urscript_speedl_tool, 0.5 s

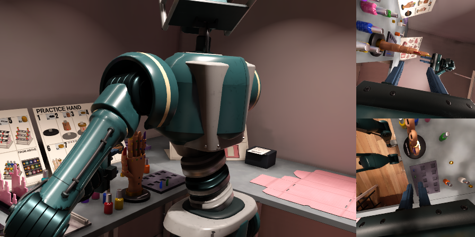R -38 285 1293, -4 100 -5, -81 0 59, 14. L -172 344 1046, 26 0 97, 0 -100 0, 56. Base. Camera 527, 1 18 98, 100 -7 0

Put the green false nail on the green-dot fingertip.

speedl(in_tool([-0.089, -0.021, 0.172, -0.01, 0.13, 0.00]), a=5) # right
rq_move(223) # right
speedl(in_tool([0.000, 0.000, 0.000, 0.00, 0.00, 0.00]), a=5) # left
rq_move(125) # left
set_base([0.000, 0.000, 0.000])
